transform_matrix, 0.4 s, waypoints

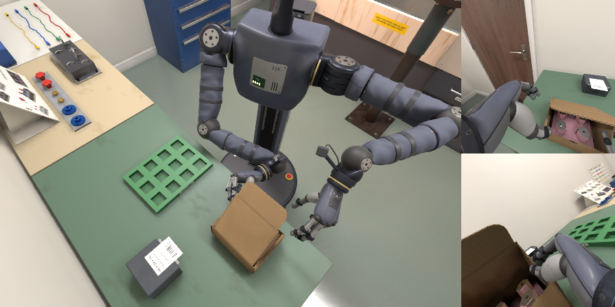R 520 64 103, 99 9 -14, 13 -94 31, 0, tips 18 35 125, 25 52 126, 6 47 125, -10 43 56, -22 42 51. L 538 258 205, 27 -50 -82, -94 -30 -13, 70, tips 15 -4 125, 23 -89 125, 6 -89 125, -10 -40 65, -22 -39 59. Base. Camera 849 200 896, -51 -24 -82, -43 90 1
right matrix: 0.101 0.132 0.986 0.520 0.327 -0.941 0.092 0.064 0.940 0.313 -0.138 0.103; gripper: 0.000; thumb: 0.018 0.035 0.125; index: 0.025 0.052 0.126; middle: 0.006 0.047 0.125; ring: -0.010 0.043 0.056; little: -0.022 0.042 0.051
left matrix: 0.181 -0.945 0.273 0.538 -0.810 -0.300 -0.504 0.258 0.559 -0.130 -0.819 0.205; gripper: 0.070; thumb: 0.015 -0.004 0.125; index: 0.023 -0.089 0.125; middle: 0.006 -0.089 0.125; ring: -0.010 -0.040 0.065; little: -0.022 -0.039 0.059
base: 0.000 0.000 0.000

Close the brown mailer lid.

right matrix: 0.100 0.138 0.985 0.520 0.332 -0.938 0.098 0.065 0.938 0.317 -0.140 0.103; gripper: 0.001; thumb: 0.014 0.055 0.117; index: 0.021 0.038 0.121; middle: 0.006 0.045 0.124
left matrix: -0.098 -0.980 0.174 0.529 -0.953 0.042 -0.300 0.233 0.286 -0.195 -0.938 0.254; thumb: 0.016 -0.004 0.125; index: 0.023 -0.090 0.125; ring: -0.010 -0.040 0.066; little: -0.021 -0.039 0.059
